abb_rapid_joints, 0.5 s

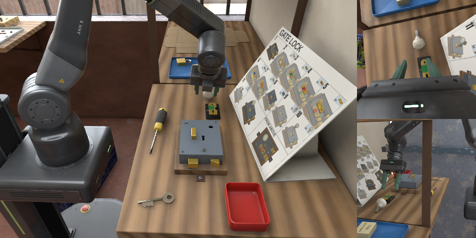R joints -21 36 91 39 48 91, 493 226 71, 0 50 -86, 100 -8 -4, 52. Torso joints 454. Camera 436 -558 537, -4 80 -60, 100 4 -1
MoveAbsJ [-21.2,35.6,91.2,38.8,48.3,91.3], vmax, fine, tool0;
g_MoveTo 52.3;
Set_torso [454.1];

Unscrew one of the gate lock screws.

MoveAbsJ [-20.3,25.9,103.7,9.4,48.0,128.7], vmax, fine, tool0;
g_MoveTo 17.8;
